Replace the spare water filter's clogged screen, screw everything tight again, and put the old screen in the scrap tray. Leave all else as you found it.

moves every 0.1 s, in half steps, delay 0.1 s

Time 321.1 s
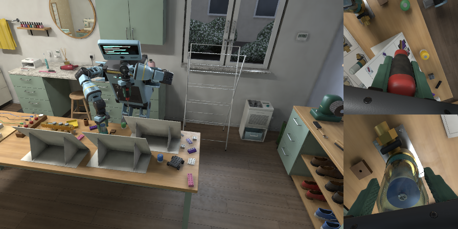C531 R372737588500600500461500408074e330645642 L420673610500600500576500566029e494638619

R500500500500448500500
R500500500500426500500
R500500500500410500500
R500500500500400500500
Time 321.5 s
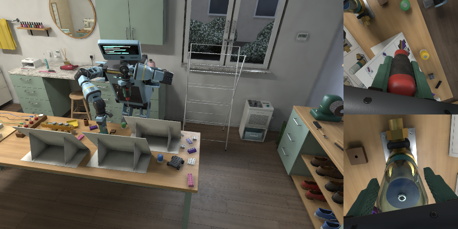C531 R372737588500600500512500401074e327648641 L420673610500600500576500566029e494638619

R500500500500396500500
R500500500500396500500
R500500500500394500500e492510500
R500500500500394500500
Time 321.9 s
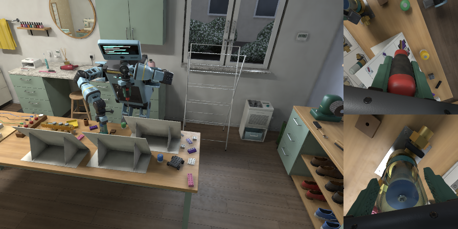C531 R372737588500600500571500430074e325651641 L420673610500600500576500566029e494638619

R500500500500394500500
R500500500500396498500
R500502500500396500500
R502500500500396500500
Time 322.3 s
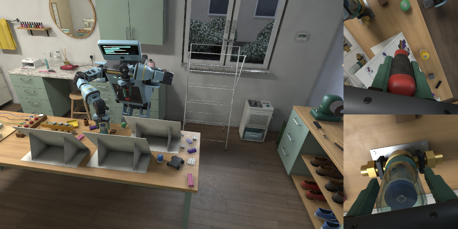C531 R372737588501600500600499500074e323654641 L420673610500600500576500566029e494638619

R502500500500394500500 L500500500
R498500500500394498500e494506501
R498500500500394498500
R500500500498396500500
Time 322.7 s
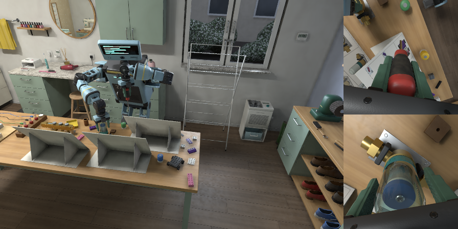C531 R372736588501600501571499571074e322657641 L420673610500600500575500566029e494638619

R500504502498394500500
R500500500500396500500
R500500500500394500500
R500498500500396500500
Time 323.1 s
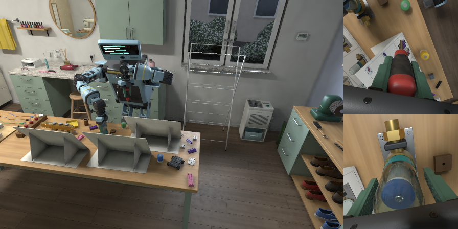C531 R372737588500600500491500600074e320660641 L420673610500600500576500566029e494638619

R500500500500396500500
R500500498500396500500e500504500
R500502500500396500500
R502500502500396500500
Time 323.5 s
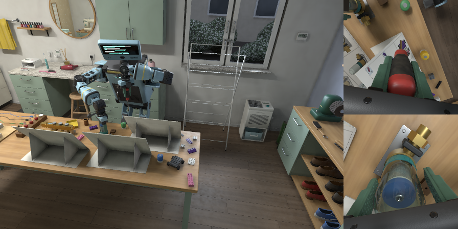C531 R372737588500600500430500572074e320661641 L420673610500600500576500566029e494638619

R500500502500396500500
R500498498498394500500
R500500498500394500500
R500502500500400500500
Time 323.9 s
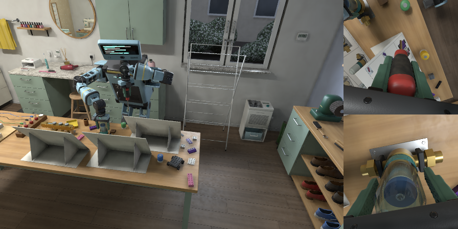C531 R372737588500600500400500492074e319664641 L420673610500600500576500566029e494638619

R500500500500416500500e500498500
R500500500500436500500
R500498500500466500500
hold
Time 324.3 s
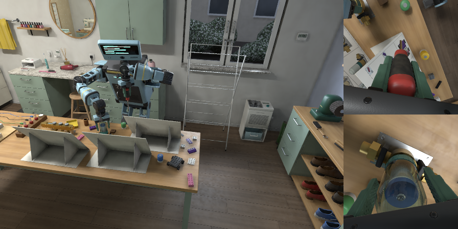C531 R372737588500600500414500448074e319663641 L420673610500600500576500566029e494638619

R500500500
hold
R500500500500500500460
R500500500500500500460
R500500500500500500460
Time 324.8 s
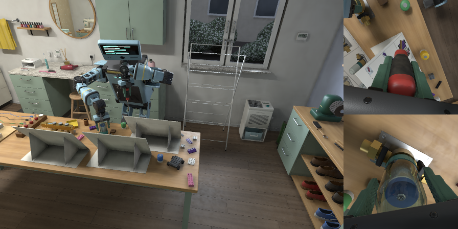C531 R372737588500600500415500447066e319664641 L420673610500600500576500566029e494638619

R500500500500500500460
R502500502500502500490
R500502502500516500490
R500502502500532500490
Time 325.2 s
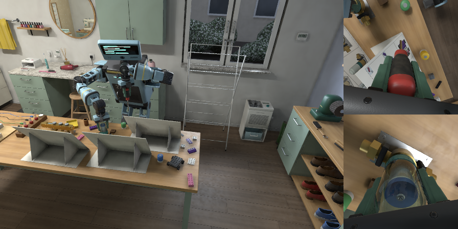C531 R372737588500600500415500447057e319664641 L420673610500600500576500566029e494638619

R500502502500556500500
R500502502500576500500
R500502502500592500500
R500502502500604500500
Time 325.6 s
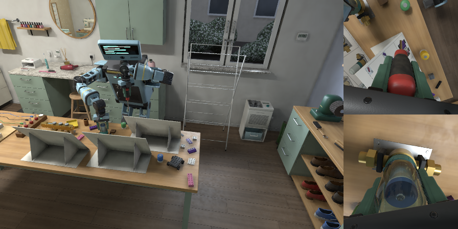C531 R372737588500600500402500483057e319663641 L420673610500600500576500566029e494638619

R500502502500608500500e504490499
R500502502500608500500
R500502502502610500500
R498500502502610500500
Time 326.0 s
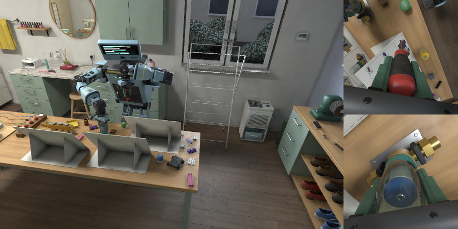C531 R372737588500600500418500557057e320662641 L420673610500600500576500566029e494638619

R498500502502608500500
R498500502502608500500e504486499
R498500502502608500500
R498500502502610500500
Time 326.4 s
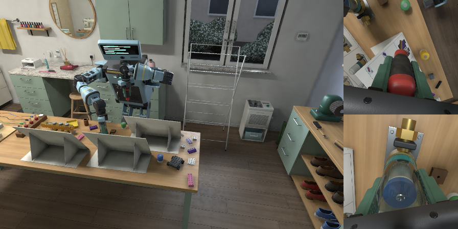C531 R372737587500600500484500599057e321660641 L420674610500600500576500566029e494638619

R498500502502610500500
R498500502502610500500
R499500504502610498500
R499500504502610498500e504484501
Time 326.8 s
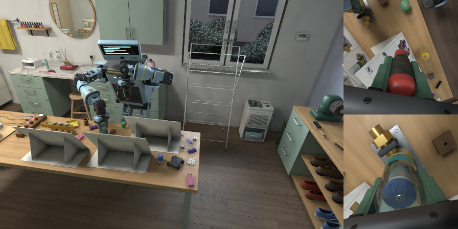C531 R372737587500600500567500574057e322658641 L420673610500600500575500566029e494638619

R499500504502610500500
R499500504502608500500
R499500504502608500500
R499500504502608498500
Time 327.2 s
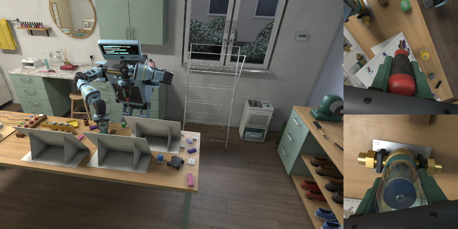C531 R372737587500600500599500512057e323655641 L420674610500600500576500566029e494638619

R499500504502610498500
R501500504502610498500e510482500
R501498504502608498500
R501498504500608498500
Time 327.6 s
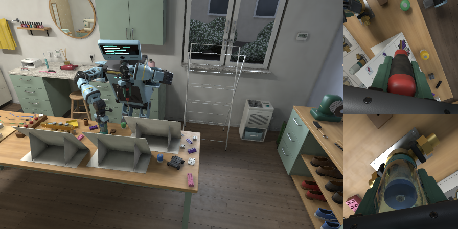C531 R372737588500600500578500437057e325652641 L420674610500600500576500566029e494638619

R501498504500608498500
R501498504500606498500
R501498504500594500500
R500500502500580500500
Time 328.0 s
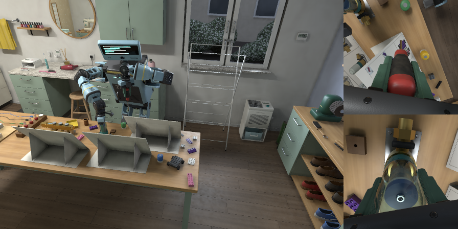C531 R372737588500600500510500400057e327649641 L420673610500600500576500566029e494638619

R500500502500562500500
R500500502500544500500
R500500502500524500500
hold
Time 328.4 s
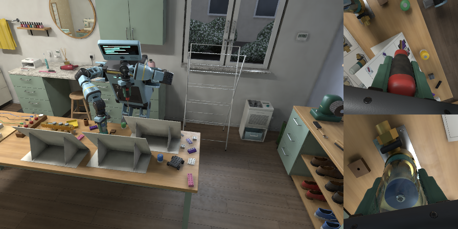C531 R372737588500600500463500407057e329647641 L420673610500600500576500566029e494638619

hold
R500500502500500500517
hold
R500500500
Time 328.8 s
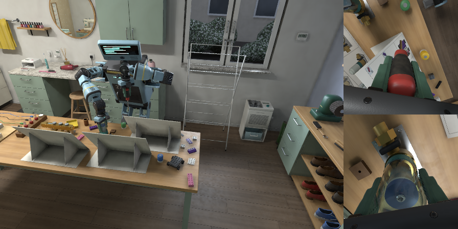C531 R372737588500600500460500409065e329647642 L420674610500600500576500566029e494638619

hold
R500500500500498500500
R500500500500488500500
R500500500500474500500
R500500500500450500500
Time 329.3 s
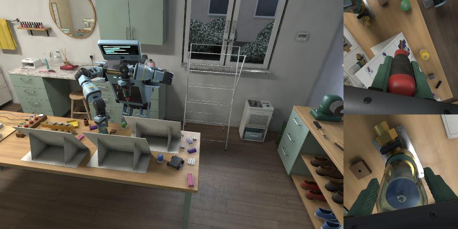C531 R372737588500600500465500406074e329647641 L420673610500600500576500566029e494638619

R500500500500426500500
R500500500500408500500
R500500500500400500500
R500500500500396498500e490512500
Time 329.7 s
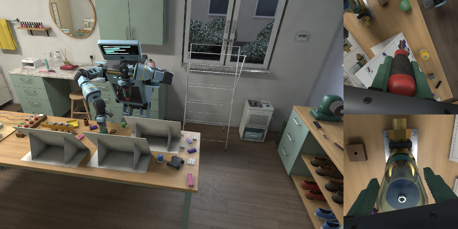C531 R372737588500600500512500401074e327649641 L420673610500600500576500566029e494638619

R500500500500394500500
R500500500498396500500
R500502502500396500500
R500500500500396500500
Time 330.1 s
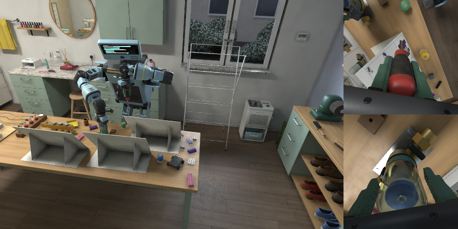C531 R372737588500600500578500438074e325652641 L420674610500600500576500566029e494638619

R500500498500394500500
R500500500500396500500
R502498500500396500500
R500500500500396500500
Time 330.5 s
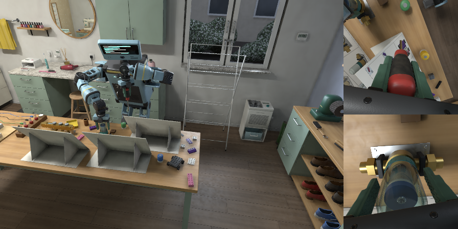C531 R372737588500600500598500520074e322656641 L420673610500600500576500566029e494638619

R500502500500394498500e494506499
R500500500500394498500
R500500500500396500500
R500498500498396500500
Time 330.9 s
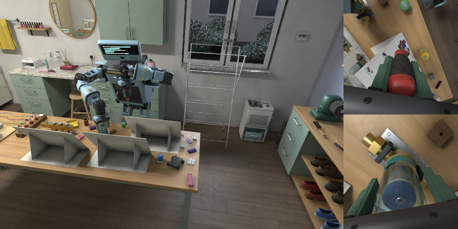C531 R372737588501600500555499583074e321658641 L420674610500600500575500566029e494638619

R500500500498396500500
R500500500500394500500
R500500500500394500500
R500502500500394500500e500506500
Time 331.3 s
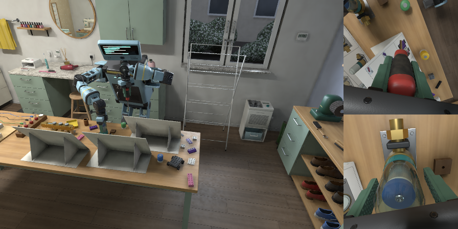C531 R372737588500600500491500600074e320660641 L420673610500600500576500566029e494638619

R500500500500396500500
R500500502500396500500
R500502502500396500500
R500500500500396500500
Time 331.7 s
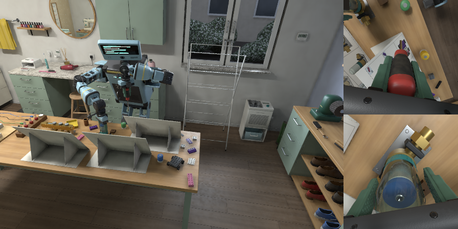C531 R372737588500600500418500557074e319662641 L420674610500600500576500566029e494638619

R500500500500396500500
R500500500500394500500
R500500500500398500500e500500500
R500502500500416500500
